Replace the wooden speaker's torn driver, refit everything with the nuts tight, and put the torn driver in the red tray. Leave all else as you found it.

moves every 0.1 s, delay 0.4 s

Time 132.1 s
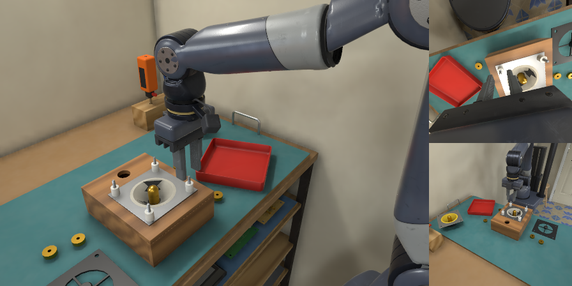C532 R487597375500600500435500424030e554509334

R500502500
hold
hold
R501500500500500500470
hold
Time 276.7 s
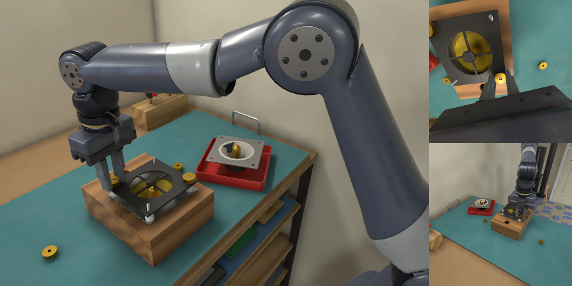C532 R450599372500600500425500433023e527523340

R501500500500553500500
R501500500500553500500
R501499500500553500500
R501499500500553500500
R501499500500553499500
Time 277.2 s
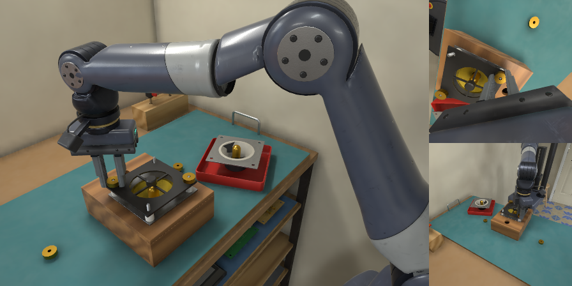C532 R450599372500600500401500515023e527523340

R501499500500553499500
R501499500500553500500
R501499500500550500500
R501499500500539500500
R501499500500527500515
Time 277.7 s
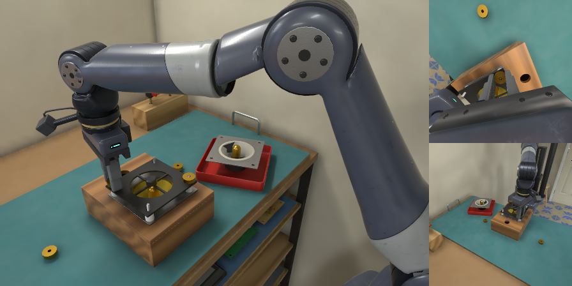C532 R450599372500600500458500591023e527523340

R501499500500515500509
hold
hold
hold
hold
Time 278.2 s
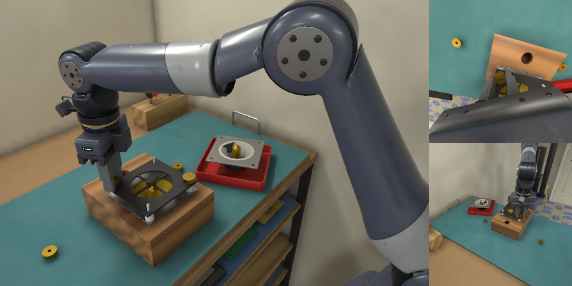C532 R450599372500600500520500598034e527523340

hold
hold
R501500500500498500500
R501500500500487500500
R501499500500473500500
R502499500500460500500
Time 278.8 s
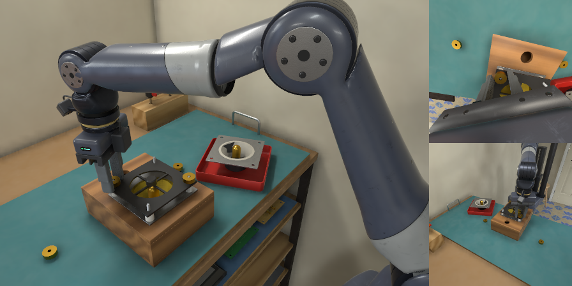C532 R450599372500600500520500598032e527523340

R502499500500451501500
R501499500500448501500
R501499500500447500500
R501499500500445500500
R502499500499446500500
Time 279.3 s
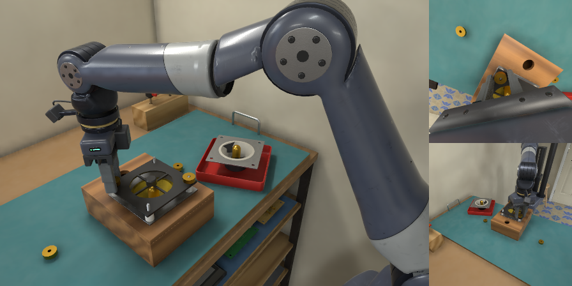C532 R450599372500600500474500596032e527523340

R502499500499446500500
R501499500500446501500
R501499500500446501500
R501499500500446500500
R501499500500445500500
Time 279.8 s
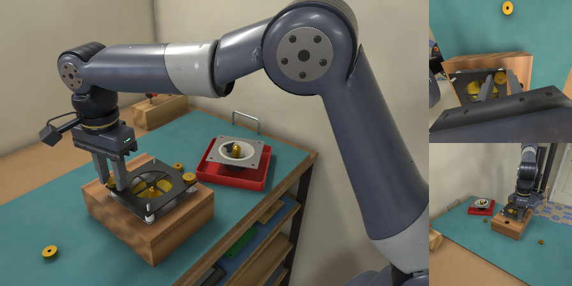C532 R451599372500600500404500529032e527523340

R501499500500445500500
R502499500500446500500
R502500500499446500500
R501499500499445500500
R501499500500446500500
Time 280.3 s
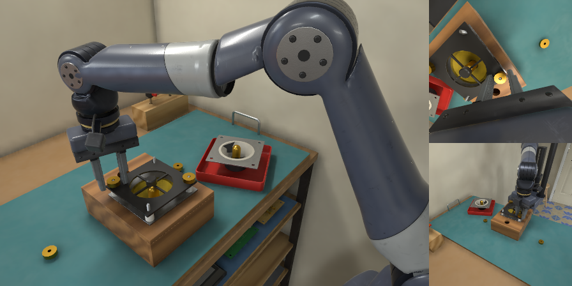C532 R450599372500600500425500434032e527523340

R501499500500447501500
R501499500500446501500
R502499500500446500500
R502499500500446500500
R501499500500446500500
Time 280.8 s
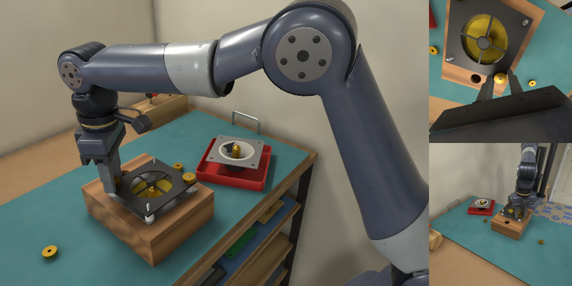C532 R450599372500600500516500401032e527523340

R501499500500446501500
R501499500500446501500
R501499500500445500500
R501499500500446500500
R501500500499450500500
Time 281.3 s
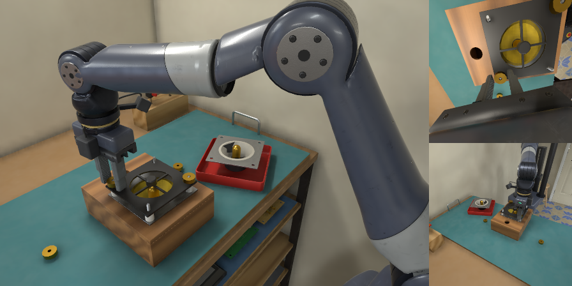C532 R450599372500600500592500461032e527523340

R502499500500469500500
R502499500500488500500
hold
hold
R501499500500491501500
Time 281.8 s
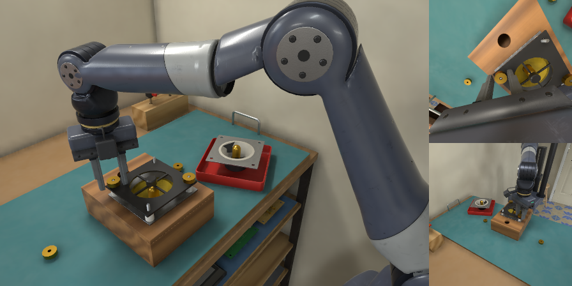C532 R450599372500600500585500553032e527523340

R501499500500483501468
R501499500500487500500
hold
hold
hold
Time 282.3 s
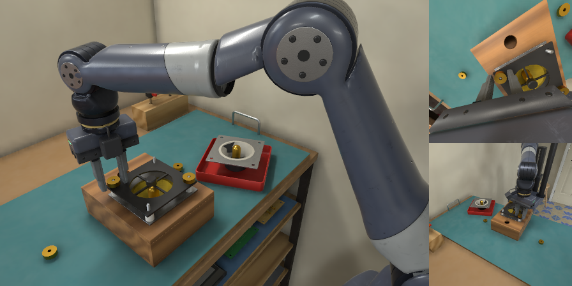C532 R450599372500600500577500564032e527522340

hold
R501500500500513500500
R501500500500527500500
R501500500500539500500
R501500500500547500500
R501500500500552500500
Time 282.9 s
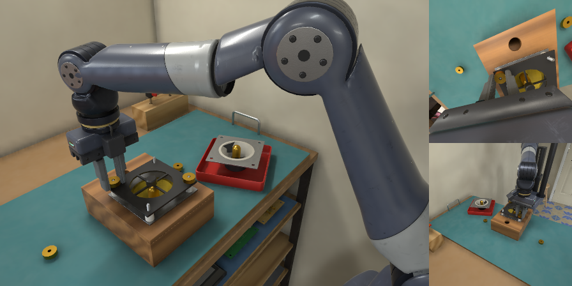C532 R451599372500600500573500568023e527523340

R501500500500553500500
R501500500501553500500
R501500500501552499500
R501500500500552499500
R501499500500552500500
